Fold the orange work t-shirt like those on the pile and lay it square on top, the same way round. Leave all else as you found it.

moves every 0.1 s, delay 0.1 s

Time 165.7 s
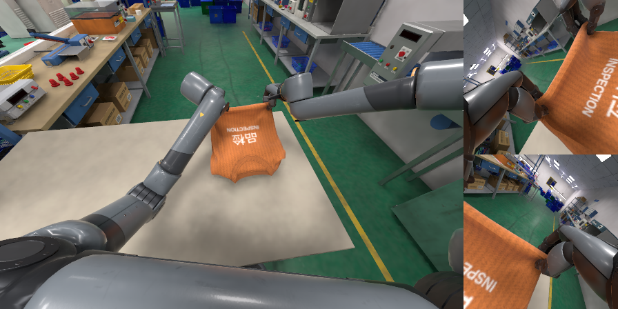C553 R539602394496597524485476596003t515538622i524557624m506559626r487550621e594524293 L485602387493597524467520408003t518465624i524446626m506446626r487452621e440608289 E505552

R498510509 L498511510498500499500
R498509508499500500500 L498509509
R499508507499500499500e490502506 L499508507499500500500
R499504504e493500504 L499505504
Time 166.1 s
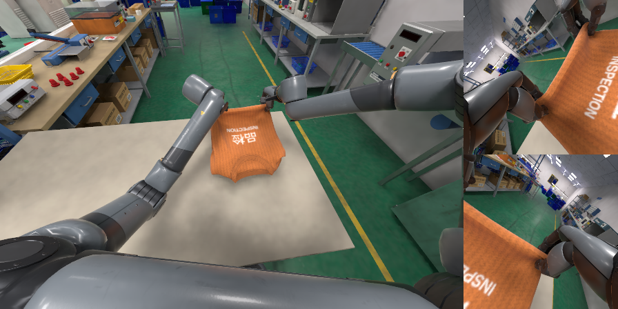C553 R538607398497598521485479597003t515538622i524557624m506559625r487550621e590526296 L485607391494597521467518407003t518465624i524446626m506446626r487452621e440607290 E505552

Re498500501
hold
hold
hold
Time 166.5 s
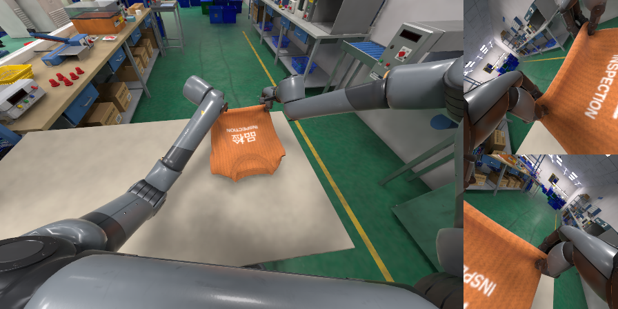C553 R538608399497598521485479597003t515538622i524557624m506559625r487550621e588526297 L484608392494598521467518407003t518465624i524446626m506446626r487452621e440607291 E505552

hold
R501501503499500500500 L500501503499500500500
R502502506 L500501506498500500500
R501503508498500500500 L500502509498500500500
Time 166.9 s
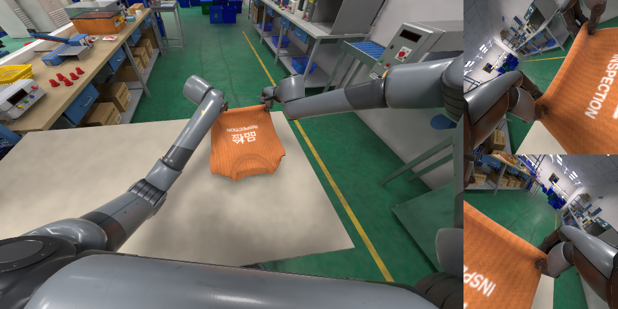C553 R538608400497598520485480597003t515538622i524557624m506559625r487550621e587526298 L484608393494598520467517407003t518465624i524446626m506446626r487452621e441606291 E505552

R501504509 L499504510498500500500
R501504510498500499500e490504506 L499505510498500499500
R501505510497500499500e489506507 L499504510498500499500
R502506511497501499500e487506507 L499505510497500500500
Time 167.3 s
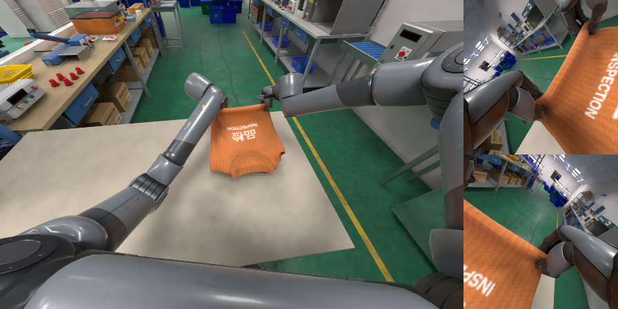C553 R539610404498599517485483597003t515538622i524557624m506559625r487550621e583527300 L484610397494598517467514407003t518465624i524446626m506446626r487452621e442604294 E505552

R501507511497501500500e485505507 L499506511497501500500
R501507511497500500500e486507507 L499508510497500500500
R500507510498500499500 L498509509497500499500
R500508509498500499500 L499510508497500499500
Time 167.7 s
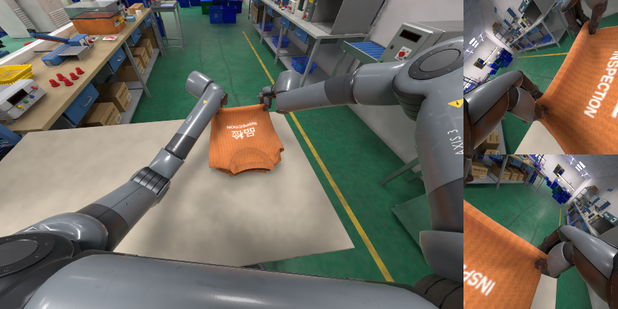C553 R539614408498599512485488598003t515538622i524557624m506559625r487550621e577530303 L484614402495599512467509406003t518465624i524446626m506446626r487452621e443601297 E505552

R499509509497500499500 L499509507497500500500
R498510508497500499500e491519507 L499510507497500500500
R499511507497500499500 L499511507497500500500
R500511505497500499500 L499510507498500500500
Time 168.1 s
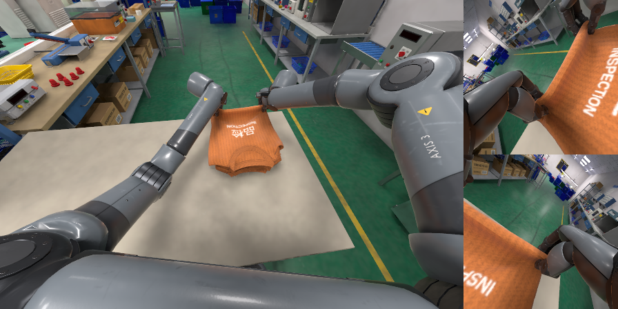C553 R539618412499600507485493599004t515538622i524557624m506559625r487550621e572536306 L484618405495600507467505406003t518465624i524446626m506446626r487452621e445598300 E505552

R499509504498500500500 L499509506498500499500
R500507503499500500500 L500507504498500499500
R500506502499500499500 L500505502
L500503501
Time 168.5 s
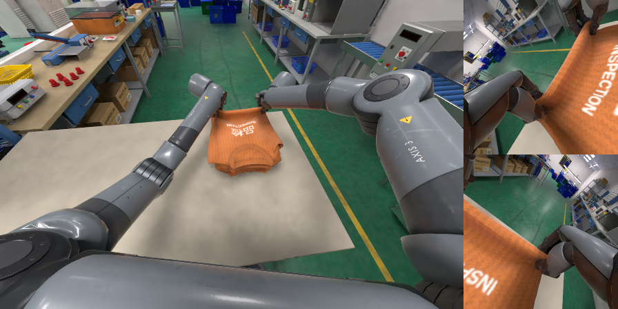C553 R538622413499600504485496599004t515538622i524557624m506559625r487550621e569542307 L484621407496600504467503406003t518465624i524446626m506446626r487452621e446596301 E505552

hold
R500500500500500500500
R500500500 L500500500499500500500
L500501500
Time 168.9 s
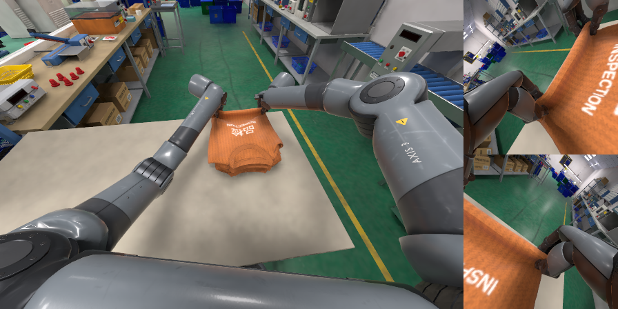C553 R538623413500600504485496599004t515538622i524557624m506559625r487550621e569543307 L484622407496600504467502406003t518465624i524446626m506446626r487452621e446596302 E505552

hold
R500500501t505525489i499483493m500489495r500501500 Li498521491m500512494
R499499502t503512496i500495498m500499499r499510502 L499499501t501483494i499508497m500500498r499490502
R499498504t502485502i502517501m500513500r498525503 L499499503t499512501i502482501m500482500r498476503
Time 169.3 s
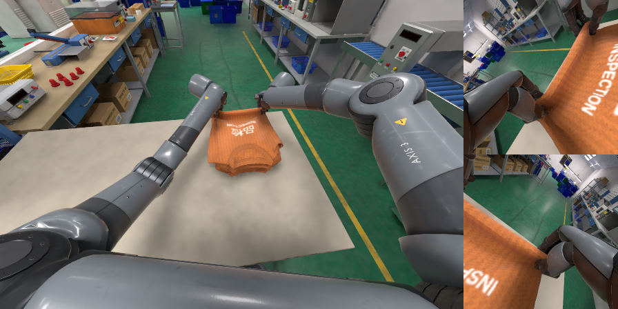C553 R538622414500600504485496599004t515538622i524557624m506559625r487551621e568543307 L484622407496600503467502406003t518465624i524446626m506446626r487451621e446595302 E505552

R500498505t502466501i502527501m500531499r497533501 L498499504t499532501i503469500m500464500r496460500
R499498505t501463501i503531500m500529499r498524499 L498499504t499536500i503466498m500468499r497469498
R498497504t500476499i502520499m500517499 L499498503501501500500t500524498i502479497m500482498
R498496503t500491499i501508499m500506499r499509498 L500496503t500508498i501491498m500494498r499493499
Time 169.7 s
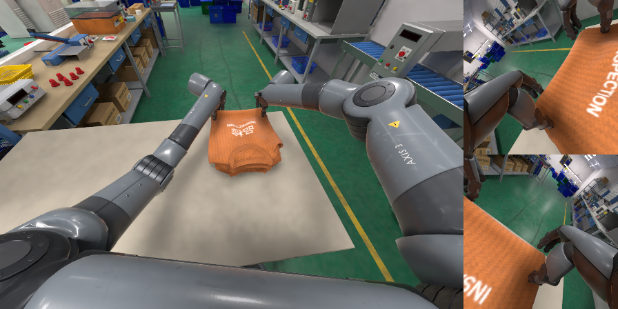C553 R538622416500600503485497599065t517506624i527587626m506588625r484584623e567546308 L483622409496600503467502406066t517495625i527414626m506412625r484413622e447594303 E505552

R499495503t500499500 L500496503
R500494503 L499495503m500499500
R500492504 L499493504501500501500
R499490504501500500500 L500490504502500501500
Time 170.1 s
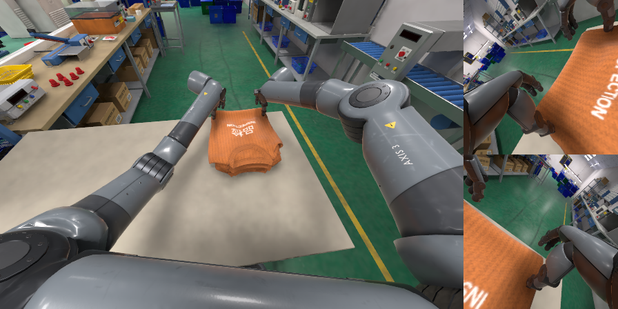C553 R537619417500600503485497599073t517502624i528591625m506591624r483591621e565547308 L483620410496600504466503406073t517498623i528409624m506409624r483408621e447593304 E505552

R499487503502500500500 L500486503
R500484502503500501500 L499483502502500500500
R501483500504500501500 L499482500504500500500
R501483499504500500500 L499483499504500501500
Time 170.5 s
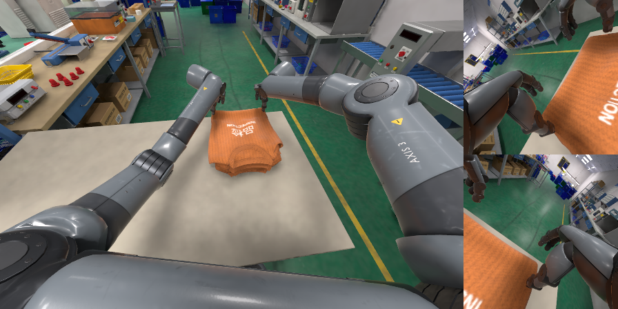C553 R537613419499600507485493599072t517502624i528591625m506591624r483591621e566544308 L483614412496600507466505406073t517498623i528409624m506409624r483408621e447591305 E505552

R500481498504500500500e507479496 L499482497504500501500
R500481497504500501500e508478495 L500481496505500501500
R501479495505500501500e510476494 L501481495505500501500
R501479493504500501500e510477493 L502481494504500500500
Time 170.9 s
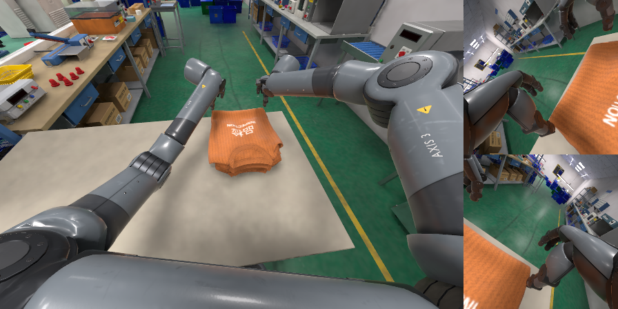C553 R537605418498599513485486598072t517502624i528591625m506591624r483591621e570536306 L482606411494599515466512407073t517498623i528409624m506409624r483408621e445592304 E505552

R501486495502500501500 L502487496
L501495499501500500500
hold
hold
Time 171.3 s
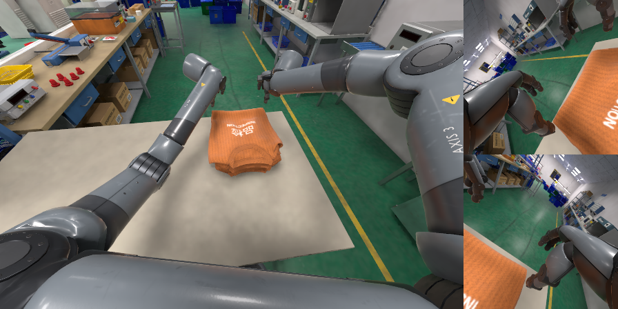C553 R538600417498599517486483598072t517502624i528591625m506591624r483591621e572529304 L483601410494598518466515407073t517498623i528409624m506409624r483408621e444593304 E505552

hold
hold
R500499499
L500499499
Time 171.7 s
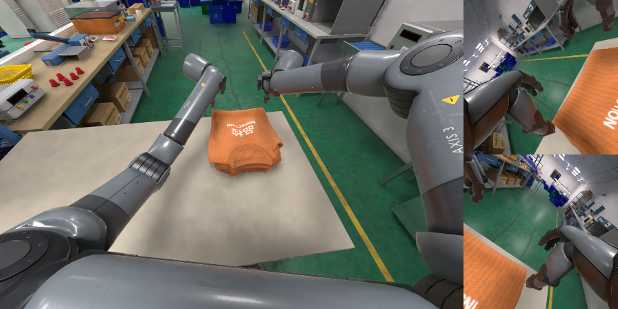C553 R538601417498599516486483598072t517502624i528591625m506591624r483591621e572529304 L483601410494598518466515407073t517498623i528409624m506409624r483408621e444593304 E505552

hold
hold
R506497495501499500500 L496497494
R513494490501498500500 L491493488
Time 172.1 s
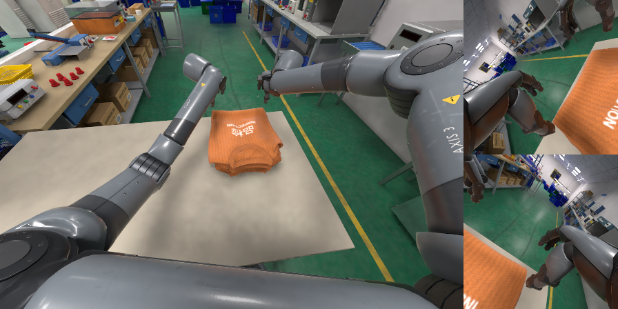C553 R538600416498599517485483597072t517502624i528591625m506591624r483591621e572529304 L483601409494598518466515407073t517498623i528409624m506409624r483408621e444593303 E505552

R518491486501498499500 L488491484501500501500
R519490485502497499500e528492487 L487490482501501501500
R520490483502497500500e531493485 L486492480501501501500
R522490481501497500500e529490482 L486493479
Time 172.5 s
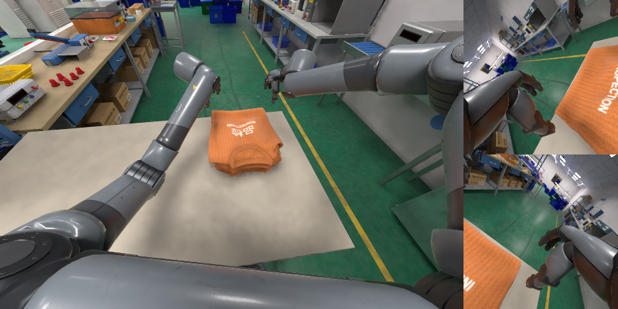C553 R546597411498598519481481596072t517502624i528591625m506591624r483591621e582525300 L477597402493598519465516408073t517498623i528409624m506409624r483408621e440597301 E505552

R523491478501496500500 L486494476501501500500
R523495476501496499500 L486494473
R523498474501497499500 L485495471500501501500
R522501473501497499500 L483497470500502501500
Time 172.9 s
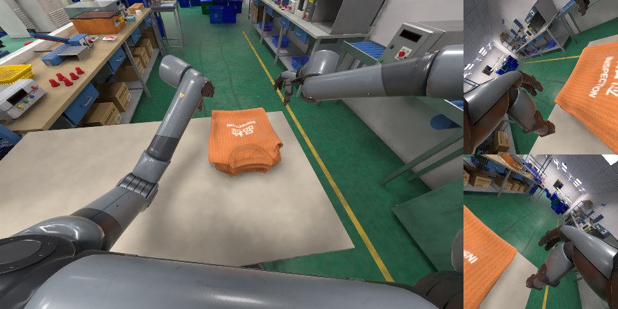C553 R555594401498598521476479595072t517502624i528591625m506591624r483591621e595521291 L471595391493598521464517408073t517498623i528409624m506409624r483408621e435602294 E505552

R522501472501497500500 L483499469500502501500
R522500471501497500500 L484499468500502501500
R520499471500497499500 L486499469501502501500
R519500472500497499500 L487501470
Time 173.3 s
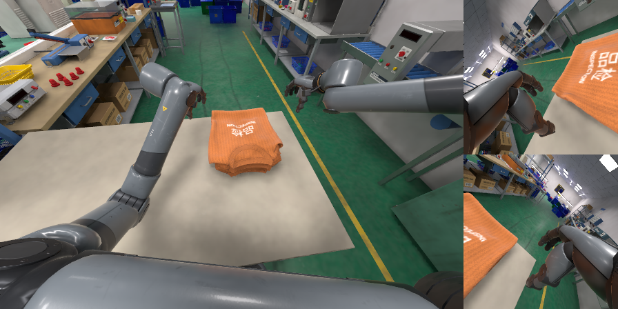C553 R565594389498597523472477593072t517502624i528591625m506591624r483591621e607521280 L464594378493597523461518410073t517498623i528409624m506409624r483408621e429608286 E505552

R517501474500497499500 L487501472500501501500
R516502475500497500500 L488501473500502501500
R514501476501497500500 L490501475
R512500477 L491501477499501500500
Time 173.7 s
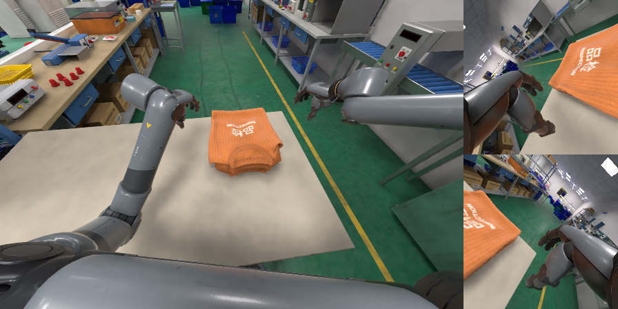C553 R573594378498597524468476592072t517502624i528591625m506591624r483591621e615521268 L459594365492597524459519411073t517498623i528409624m506409624r483408621e424613276 E505552

R511500479500498499500 L492501480500501501500
R509500483e508503482 L494501484500501501500
R505501490 L496501491
hold
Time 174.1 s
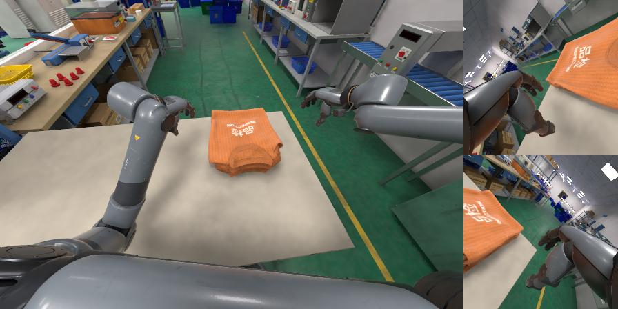C553 R577594369498597525465476591072t517502624i528591625m506591624r483591621e620523259 L456595358492597525457519412073t517498623i528409624m506409624r483408621e422616269 E505552

hold
L500500501
hold
hold
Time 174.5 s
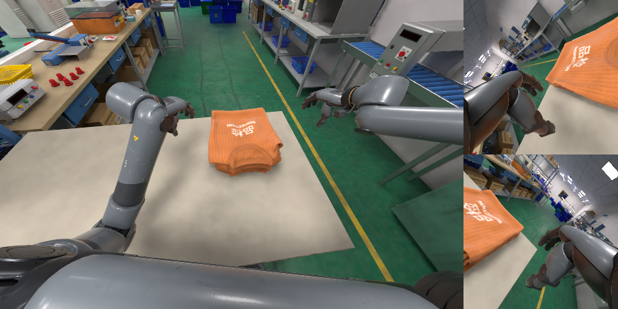C553 R577594369498597525465476591072t517502624i528591625m506591624r483591621e620523257 L456595357492597524457518411073t517498623i528409624m506409624r483408621e422616269 E505552

hold
hold
hold
hold
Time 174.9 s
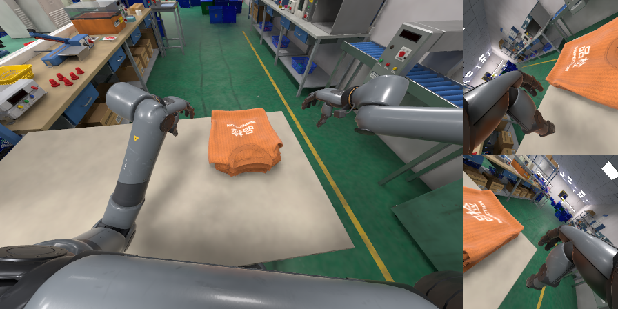C553 R577594369498597525465476591072t517502624i528591625m506591624r483591621e620523258 L456595357492597524457518411073t517498623i528409624m506409624r483408621e422616269 E505552

hold
hold
hold
hold
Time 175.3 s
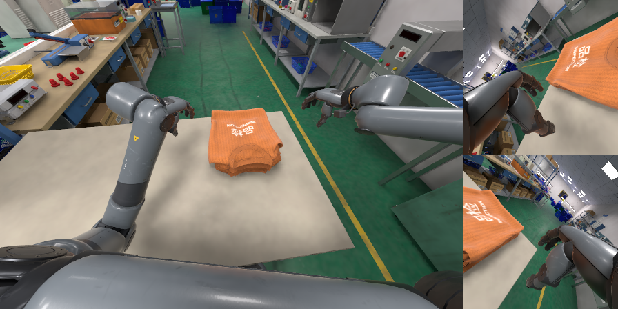C553 R577594369498597525465476591072t517502624i528591625m506591624r483591621e620523258 L456595357492597524457518411073t517498623i528409624m506409624r483408621e422616269 E505552

done
